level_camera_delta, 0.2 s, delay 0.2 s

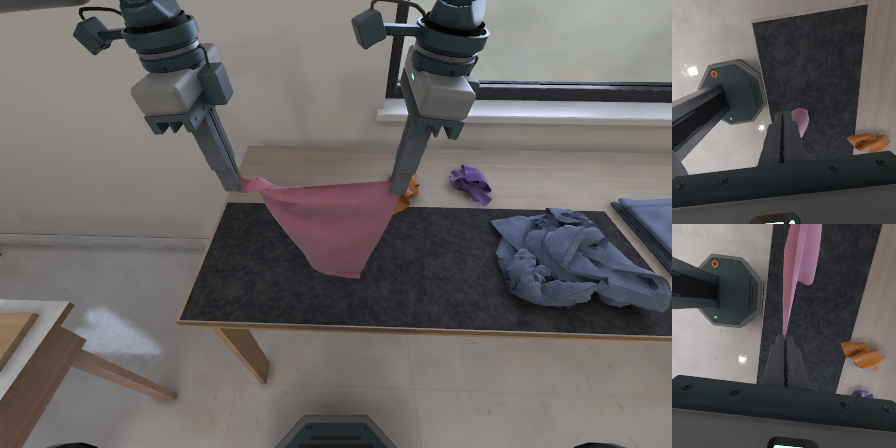R 95 278 323, -9 100 1, 4 0 100, 2. L -159 278 331, 9 100 0, 2 0 100, 2. Base. Head 0 49. Camera 640, 0 75 66, 100 0 0

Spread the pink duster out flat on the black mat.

R500500500500500500498 L500500500500500500498
